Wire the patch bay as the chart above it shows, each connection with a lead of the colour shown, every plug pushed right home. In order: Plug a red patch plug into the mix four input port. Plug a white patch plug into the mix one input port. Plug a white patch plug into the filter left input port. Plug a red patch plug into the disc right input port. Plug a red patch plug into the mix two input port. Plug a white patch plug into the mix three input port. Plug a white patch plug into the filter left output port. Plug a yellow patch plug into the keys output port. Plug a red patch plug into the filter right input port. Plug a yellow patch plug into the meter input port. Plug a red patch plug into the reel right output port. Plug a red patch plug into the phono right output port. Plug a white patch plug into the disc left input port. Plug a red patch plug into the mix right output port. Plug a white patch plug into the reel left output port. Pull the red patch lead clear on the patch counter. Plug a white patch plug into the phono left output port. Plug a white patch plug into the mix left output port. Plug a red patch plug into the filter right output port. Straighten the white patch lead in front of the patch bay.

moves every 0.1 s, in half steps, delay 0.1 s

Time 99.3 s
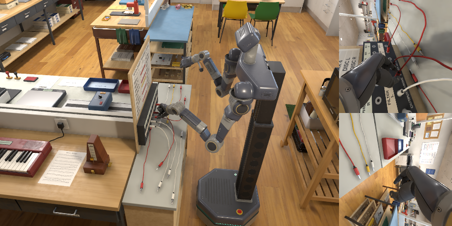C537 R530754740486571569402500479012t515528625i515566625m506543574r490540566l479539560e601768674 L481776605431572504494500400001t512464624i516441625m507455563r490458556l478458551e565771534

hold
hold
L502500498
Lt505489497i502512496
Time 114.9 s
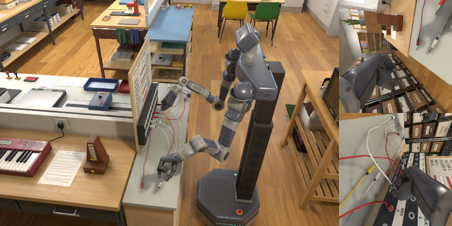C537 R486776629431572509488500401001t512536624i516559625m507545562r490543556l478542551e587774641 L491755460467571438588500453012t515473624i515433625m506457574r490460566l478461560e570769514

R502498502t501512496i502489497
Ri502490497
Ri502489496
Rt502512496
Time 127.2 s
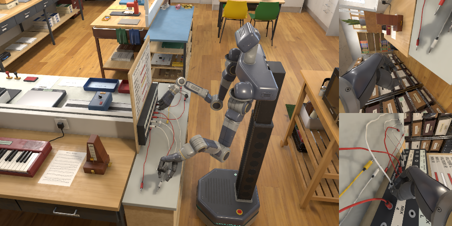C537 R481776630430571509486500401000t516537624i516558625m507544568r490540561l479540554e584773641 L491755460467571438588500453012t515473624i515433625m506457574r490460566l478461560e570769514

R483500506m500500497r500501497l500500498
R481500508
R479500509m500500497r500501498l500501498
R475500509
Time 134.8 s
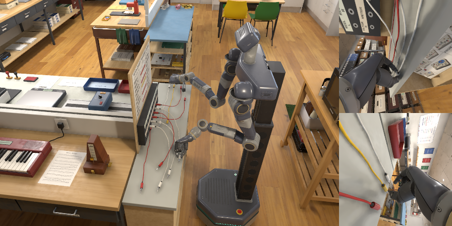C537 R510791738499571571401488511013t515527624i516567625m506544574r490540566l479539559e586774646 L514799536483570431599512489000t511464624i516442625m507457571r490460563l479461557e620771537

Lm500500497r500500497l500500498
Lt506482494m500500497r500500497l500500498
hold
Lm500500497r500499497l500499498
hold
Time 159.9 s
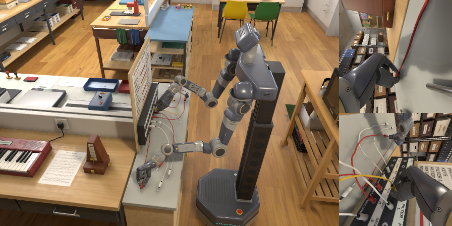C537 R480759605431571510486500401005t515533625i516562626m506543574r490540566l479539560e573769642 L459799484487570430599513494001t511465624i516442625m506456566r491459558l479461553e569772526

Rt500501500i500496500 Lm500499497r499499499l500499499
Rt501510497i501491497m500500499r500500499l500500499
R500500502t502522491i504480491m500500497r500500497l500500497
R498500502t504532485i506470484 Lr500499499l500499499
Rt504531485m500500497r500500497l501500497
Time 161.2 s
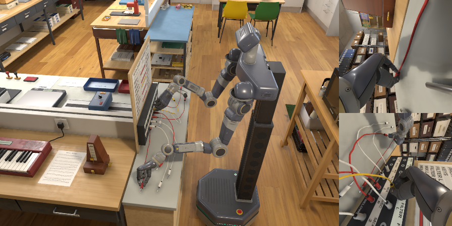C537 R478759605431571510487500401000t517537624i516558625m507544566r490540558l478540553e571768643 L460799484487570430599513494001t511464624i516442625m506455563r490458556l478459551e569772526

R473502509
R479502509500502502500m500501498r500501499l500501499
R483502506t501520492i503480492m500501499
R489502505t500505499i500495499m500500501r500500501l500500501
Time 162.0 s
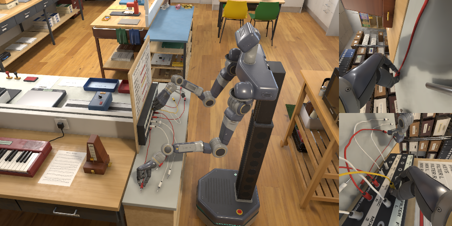C537 R474759606430571510486500401002t518535624i516561625m507544564r490541558l478541552e569767643 L459799484487570430599513494001t511465624i516442625m506455563r490458556l478459551e569772526

Rt499493500i500506500m500499505r500500503l501498502
Rt498495500i499506500m500500504l501498503
Ri499502500m500500503l501499505
R510498499i499499500m500500506r500501504 L502500502
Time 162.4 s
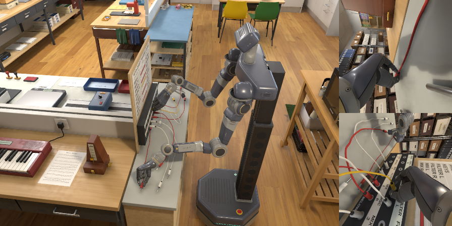C537 R474759607430571511485500401012t516528624i516567625m507543568r490540560l478539554e569767643 L459799484487570430599513494001t511465624i516442625m506455563r490458556l478459551e569772526

R538498495r500500504 L502488504500502496500
R556498493r500501503l500500502 L503466508499506492500
R542498495m499501502r500500502l500500502 L501436512497512490500t506485495i502513495r500499500
R524492501 L502414514495518491500t504490497i501507498
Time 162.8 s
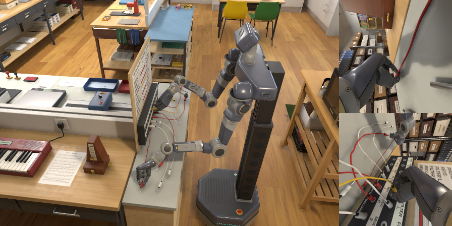C537 R481759606430571511485500401013t515527624i515567626m507543573r490541564l479539558e574770643 L459796485487570430599510492001t513465624i516442625m506455563r490458556l478459551e568772526

R527480505500502500500 L502402514491524493500t503491497
R540468513500506500500r500499501 L502398514489526495500t501489497i501508497
R553458534500516500500 L503396512490526497500t501488496i502511496
R558458559500526500500 L505394511490526501500t501486496i502513496
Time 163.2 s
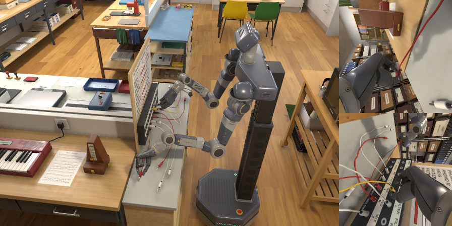C537 R487755607430570512484500401013t515527624i515566626m506544574r490541566l479539559e576770643 L459776488479566428597503475002t515465624i516441625m506455563r490457556l478459551e566770523

R550470580500534498500 L507396511490528503500t501484495i502515495
R540484594500538498500 L507396509488528503500t501486496i502513496
R531496599500538500500 L505396507489528505500t501485494i503515494
R523506600500538500500 L507396507491530507500t501488496i502512496
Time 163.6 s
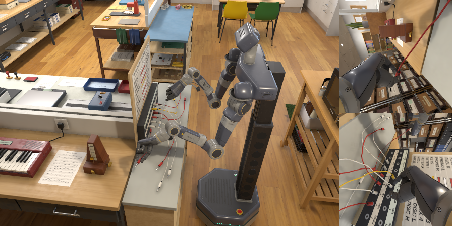C537 R498748623435571528461500408013t515527624i515566626m506544574r490540566l479539559e581772644 L459753490463560429589502455001t514465624i516442626m506455562r490457556l478459551e561767518

R518516598500540498500 L509394507491530509500t500492497i501508497
R516524595500540498500 L513394506491530509500t500490497i501509497
R516534595500538500500 L515396506491530509500t500491498i501508498e472460451
R514544597502536500500 L517396508489530509500t501490497i502509497
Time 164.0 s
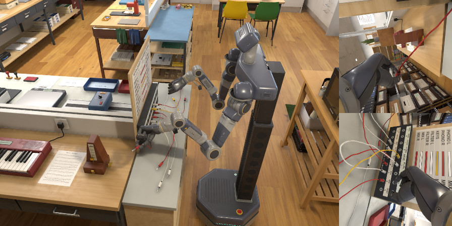C537 R502752645446571545436500423013t515527624i515566626m506544574r490540566l479539559e589774644 L460730492444552436577503436002t514465624i516442625m506455562r490457556l478459551e555761510

R514554593502536500500 L519396508491532511500t501488496i502512496
R511560589500534502500 L517394508491532511500
R511568585499532504500 L517396508491532511500
R510572579499530504500 L517398510491534511500t501490497i501509497
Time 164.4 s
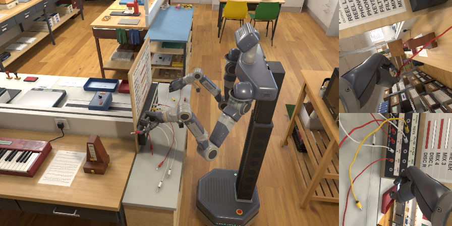C537 R505763666460571558418500443013t515527624i515566626m506544574r490540566l479539559e601776642 L463706494426542448559503419002t513465624i516442625m506455562r490457556l478459551e548750500

R511576571497526506500 L517400510494534513500t502489497i502511496
R510576563497524510500 L517402510494532513500t502487496i502513495
R510572551498520512500 L517412510493528511500t502488497i502511496
R509560537497514510500 L515424508493524509500t501491498i501508498
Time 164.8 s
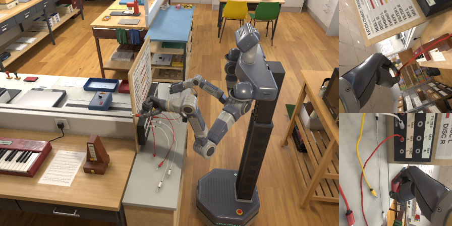C537 R508780682469571563408494461013t515527624i515566626m506544574r490540566l479539559e612776638 L466684496412532466537502407002t513465624i516442625m506455562r490457556l478459551e543736492

R505542524497508508500 L513444506495518509500i501507498
R504526514499504506500 L511468509499512504500t501491497
R503512506498502502500 L512502517500508500500i501509497
R502502502 L515532526500506498500
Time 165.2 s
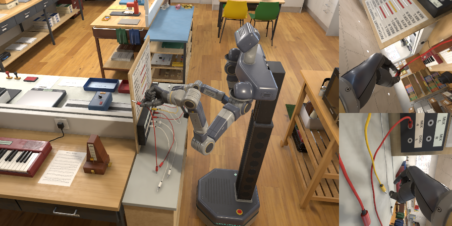C537 R509790688470570564406488469013t515527624i515566626m506544574r490540566l479539559e617775636 L468672498406526478523500403002t512465624i516441626m506455562r490457556l478459551e540727489

L519560538501506494500
L522576546501508492500
L525582551501510490500
L523584554502510488500
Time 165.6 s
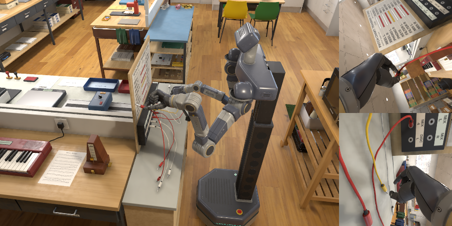C537 R509790688470571564406488469013t515527624i515566626m506544574r490540566l479539559e617775636 L471684506406530483518500402002t512465624i516442625m506455562r490457556l478459551e543737493

L521584554502508486500
L521584554502508484500
L521586556502510484500
L519588554502510484500
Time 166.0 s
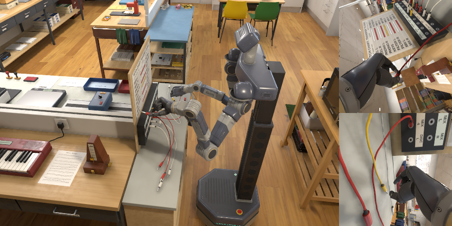C537 R509790688470571564406488469013t515527624i515566626m506544574r490540566l479539559e617775636 L476703518409540490511500401002t512465624i516442625m506455562r490457556l478459551e548750500

L517588554500508484500
L515588555500510482500
L515586555500510482500
L513586553500510484500
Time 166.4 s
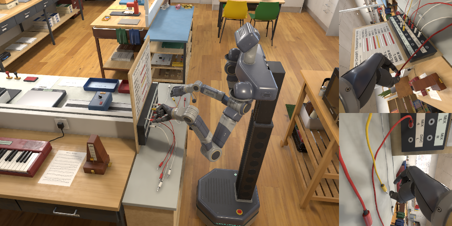C537 R509790688470571564406488469013t515527624i515566626m506544574r490540566l479539559e617775636 L479723530414551496504499400002t512465624i516442625m506455562r490457556l478459551e556761508

L511586553500512484500
L508588551500512484500
L506588552500512484500
L506588552500512486500
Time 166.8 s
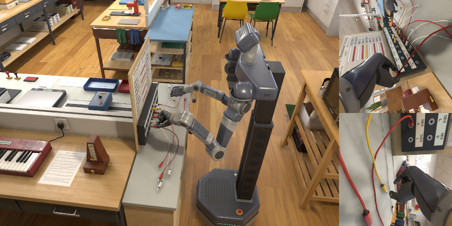C537 R509790688470571564406488469013t515527624i515566626m506544574r490540566l479539559e617775636 L481743542421561503496499400002t512465624i516442625m506455562r490457556l478459551e565768516

L506590550500510486500
L505588542499508488500
L500580528499506492500t501489497i502511496
L494568517500504496500
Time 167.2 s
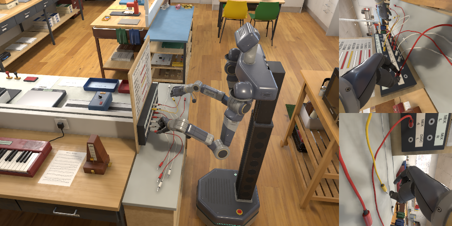C537 R509790688470571564406488469013t515527624i515566626m506544574r490540566l479539559e617775636 L482764553428569509488500401002t512465624i516442625m506455562r490457556l478459551e572772523

L489550507t501491497i502509497
L488532503i501508497
L492512501
L496502500t502491498
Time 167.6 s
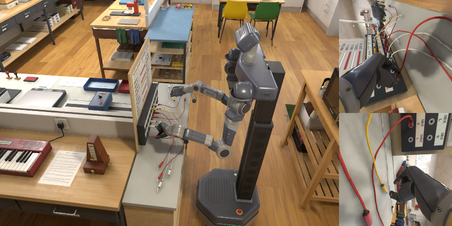C537 R509790688470571564406488469013t515527624i515566626m506544574r490540566l479539559e617775636 L480776555430571510486500401002t512465624i517442625m506455562r490457556l478459551e575774525

L498498500
hold
hold
hold
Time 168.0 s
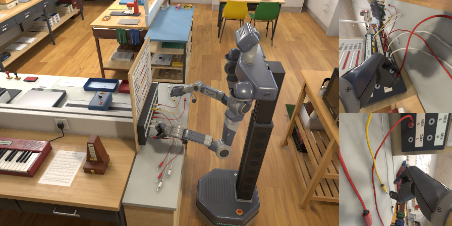C537 R509790688470571564406488469013t515527624i515566626m506544574r490540566l479539559e617775636 L479776555430571510486500401002t512465624i516442625m506455562r490457556l478459551e575773525

hold
hold
R500498500
hold
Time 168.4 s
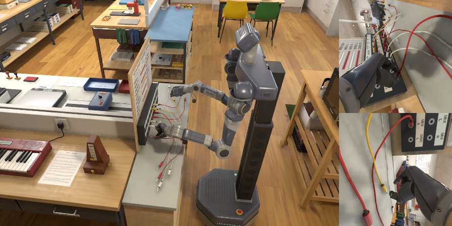C537 R509790688470571564406488469013t515527624i515566626m506544574r490540566l479539559e617775636 L479776555430571510486500401002t512465624i516442625m506455562r490457556l478459551e575773525

hold
R502500500
L498498502502496498500
L495496505501488494500
L495496507499488494500
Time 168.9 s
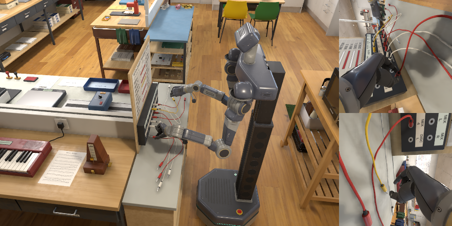C537 R509790688470571564406488469013t515527624i515566626m506544574r490540566l479539559e616775636 L479776555430571509487500401002t512465624i516442625m506455562r490457556l478459551e575773525

L497496504
L498498502
L498500500
L496500500
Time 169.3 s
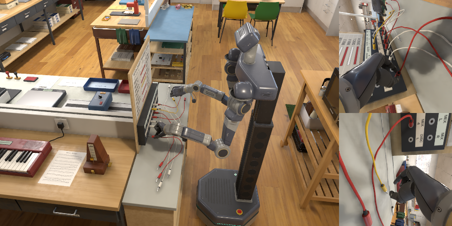C537 R509790688470571564406488469013t515527624i515566626m506544574r490540566l479539559e616775636 L477776556432573505493500400002t512465624i516442625m506455562r490457556l478459551e573773525

L496498500
L496498500
L494500501
L492500501
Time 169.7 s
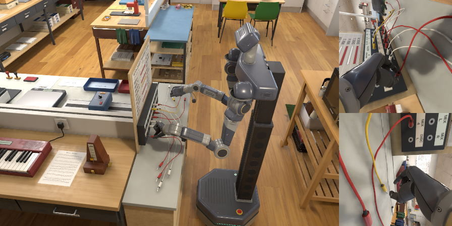C537 R509790688470571564406488469013t515527624i515566626m506544574r490540566l479539559e616775636 L476776556432573505493500400002t512465624i516442625m506455562r490457556l478459551e572773525

L492500501
L492498501
L490498503
L490498503
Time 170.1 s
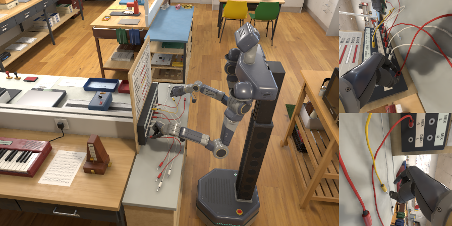C537 R509790688470571564406488469013t515527624i515566626m506544574r490540566l479539559e616775636 L474776557432573505493500400002t512465624i516442625m506455562r490457556l478459551e571772524

L492498501t501490497
L504500500t501487496i502510497
hold
hold
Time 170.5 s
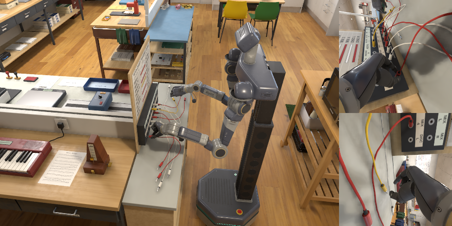C537 R509790688470571564406488469013t515527624i515566626m506544574r490540566l479539559e616775636 L473776557432573505493500400002t512465624i516442625m506455562r490457556l478459551e570772524

Li501511496
hold
hold
R502510502t500502500i500497500 Lt502485495i502514495
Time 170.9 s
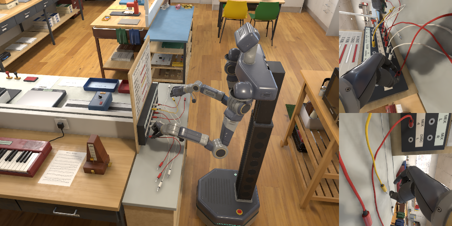C537 R509790688470571564406488469013t515527624i515566626m506544574r490540566l479539559e616775636 L473776557432573505493500400001t512465624i516442625m506455562r490457556l478459551e570772524

R502522504t500507499i501492498m500500498r500500498l500500499 L502498500t502488496i502511496
R503530506500502500500t500502499i500497499m501500500r499500500l501500500 L500498500t501496499i501504499
R503532506t500500501i500501500m500500501 Lt500501500i500499500
R502528504r500500501l500500501 Lt500502500i499498500
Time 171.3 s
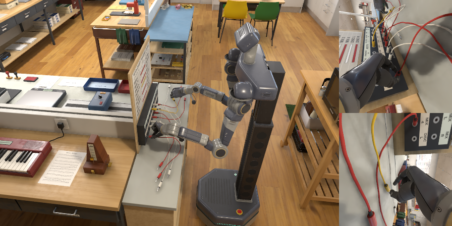C537 R509794689470571564406488469006t515531624i516561624m506544573r490540565l479539559e617775635 L473776557432573505493500400002t512465624i516442625m506455562r490457556l478459551e570772524

R502522502t500499501 L502498498500502502500t500503500i499497500
R502516500 L504500498500506504500t500504500i499496500
R502510500 L503500496500508504500
L504500498500508502500t502502500i500498500m500501504r500502503l500501503
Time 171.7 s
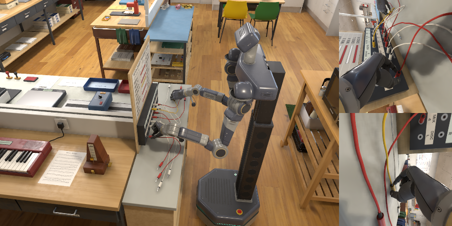C537 R509799689470570565405488470009t513530625i516564625m506544575r490540566l478539560e618775635 L473776557431572507490500400007t512469624i515439625m506455562r490457556l478459551e570772524

R502508502 L502500500500506502500r500503504
Rt504499500 Lt503500500m500501508r500502506l501502506
Rt505499500 Lm500500505l501501503
Lm500500503
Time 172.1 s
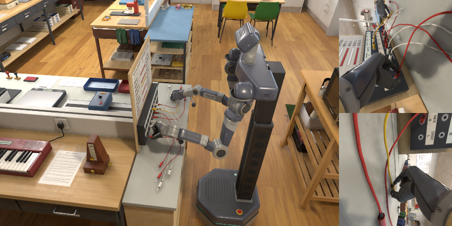C537 R509799689470570565406488470009t512530624i516564625m506544575r490540566l478539560e618775635 L473776556430571510486500401009t514471624i515436625m506456567r490460560l478460554e570772523

Rt504504500i500496500 Lm500500502r500500502l500500502
R500506500t503504500 Lm500500502r500500502
Ri500496500 Lm500500502r500500502
Rt503504500i500496500 Lm500500502r500500502l500500502
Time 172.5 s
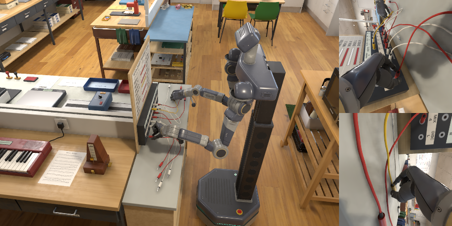C537 R509799689470570565405488470006t512531624i516561625m506544575r490540566l478539560e618775635 L474776556430571510486500401009t515471624i515436625m506456571r490460564l478461558e570772523

Rt503504500i500496500 Lm500500502
R502504500i501495500 Lm500500502
Rt504504499i501496499m500500499
Rt505511497i502490496m500500497r500501498l501501498
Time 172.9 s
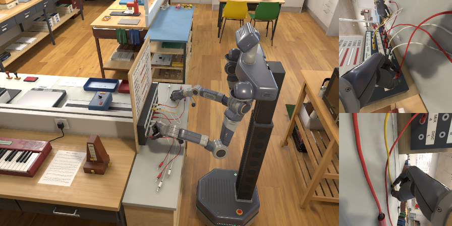C537 R509799689470570565405488470003t511533624i516558626m506544575r490540566l478539560e618775635 L473776556430571510486500401009t515471624i515436625m506456574r490460566l478461559e570772523

Rt505517494i502484493r500500497
Rt505518494i503483493m500500497r500500497l501500497
Rt505519494m500500497r500500497l500500497
Rm500500497r500500497
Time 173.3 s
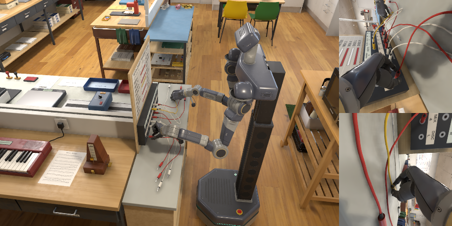C537 R508799689470570565405488470001t511534624i516557625m506544572r490540563l479540557e618775635 L473776556430571510486500401009t515471624i515436625m506456574r490460566l478461559e570772523

Rm500500497r500500497l500500498
Rm500500497r500500497l501501498 Lt500495500i500505500
hold
Rm500500497r500501497l500501498 L500498500t500495500i500505500
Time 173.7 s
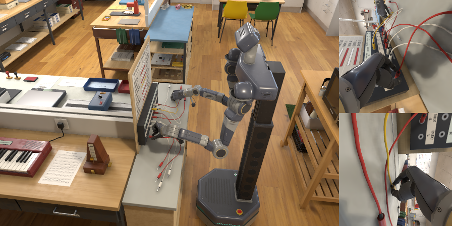C537 R508799690470570565406487470001t512534624i517557625m506544568r490540560l479540554e618775635 L474776556430571510486500401008t515470624i515437626m506456574r490460566l478461559e570772523

Lt500495500i500504500
Rm500500497l500500498 Lt501494498i501507498
Lt502482493i503519492m500500497r500500498l501500498
Rm500501498r499501499l500501499 L498500500t504472487i506529486r500500497
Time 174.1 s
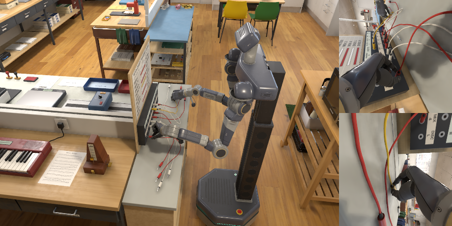C537 R508799690470570565406487470001t512535624i517557625m506544565r491541557l479541552e618775635 L473776556430571510486500401002t515466625i516441626m506456574r490460566l478461559e570772523

L498500500t504469485i506530484m500500497r500500497l501499497
L496498500t502477490i504523489m500500497r500500497
Rt505518494r500502499 L494500501t503476490i505524489m500500497r500500497l501500498
L490500501t503474488i504527486m500500497r500500497l500500498
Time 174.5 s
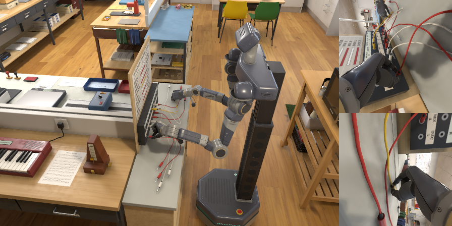C537 R509799690470570565406487470001t512535624i517557625m506545563r490542556l478542551e618775635 L473776556430571510486500401000t516464624i517442625m507456570r490460562l479460556e569771523

L484500500t503471486i505529484m500500497r500500497l500500498
L482500500m500500497l500500498
L482500500m500500497r500499497l500499498
L478500501m500500497l500499498
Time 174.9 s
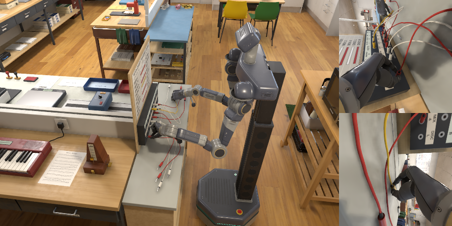C537 R509799689470570565406487470001t512535624i517557625m506545563r490543556l478542551e618775635 L471776557431571510486501401000t516464624i516443625m507456567r490460559l479460554e567771523

L476500499
L476500499i506528485m500499498r499499499l500499499
L480500500
Lt501484495i503515494
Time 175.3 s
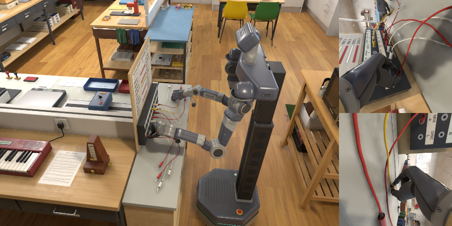C537 R509799689470570565406487470001t512535624i517557625m506545563r490543556l478542551e618775635 L469776557431571511486501401000t517465624i516443625m507456564r490459557l478459552e565770522

Lt499500500i500500501m500501501r501501500l500501500
L490502499t500501500i500499500
L496502499t499503500i499498500
L502502498500500502500t499504500i499497499
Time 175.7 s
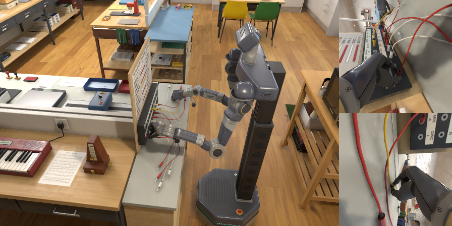C537 R509799689470570565406487470001t512535624i517557625m506545563r490543556l478542551e618775635 L468775557430571510486501401002t517466624i516441626m507456564r491459557l478459552e564769522

Lt499506500i499495500m500500502r500500502l501500502
Li499494500m500500504r499499504l501501504
Lr499501504l500501503
Lt499501500i500498500m500502505r500501503l500501505
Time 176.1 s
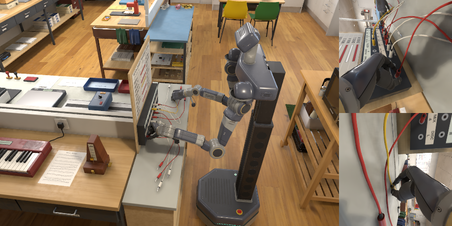C537 R508799689470570565406487470001t512535624i517557625m506545563r490543556l478542551e618775635 L467776557430570510486501401011t516472624i515436625m507456566r491459559l479460553e565770522

R504498498500498498500 L518498500m500502504r500500502
R505484493501496494500 L546498494m500501504r500500502l501500504
R510460481503494492500t505515495i501486495 L554496493r500500502
R512436464505488489500t505510497i500492497 L536496496r500500502
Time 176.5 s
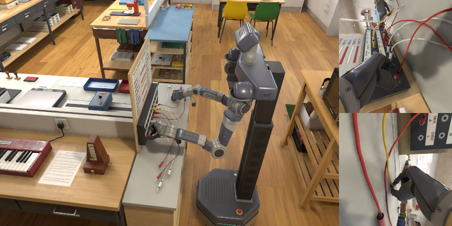C537 R509798689471571564406490468001t513535624i518557625m506545563r490543556l478542551e618775635 L472776556430570510486501401012t515473624i515433625m507458571r490460562l479461558e569771523

R514426448505484489500t504508498i499493498 L524490495m499499501r500500502
R514422434503480492500i500492497 L527476493500498500500m499499501r500500502
R515422426503478494500t501511497i501490497 L538462481500490500500m500499501
R518426421501478496500t500513496i502487496 L546454462500480498500m500499502
